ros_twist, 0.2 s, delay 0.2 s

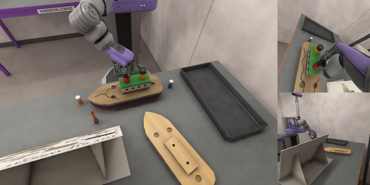R 678 -55 173, 0 -1 -100, 37 93 0, 21, tips 15 29 121, 24 64 123, 6 66 123, -8 28 65, -17 31 57. Base. Camera 1102 -80 574, -61 11 -79, 17 99 1

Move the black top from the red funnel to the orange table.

twist: {linear: {x: 0.000, y: -0.002, z: -0.001}, angular: {x: 0.05, y: -0.02, z: 1.86}}
gripper: {position: 0.005}
thumb: {thumb_x: 0.000, thumb_y: 0.000, thumb_z: 0.000}
index: {index_x: 0.000, index_y: 0.000, index_z: 0.000}
middle: {middle_x: 0.000, middle_y: 0.000, middle_z: 0.000}
ring: {ring_x: 0.000, ring_y: 0.000, ring_z: 0.000}
little: {little_x: 0.000, little_y: 0.000, little_z: 0.000}
cmd_vel: {linear: {x: 0.000, y: 0.000}, angular: {z: 0.00}}
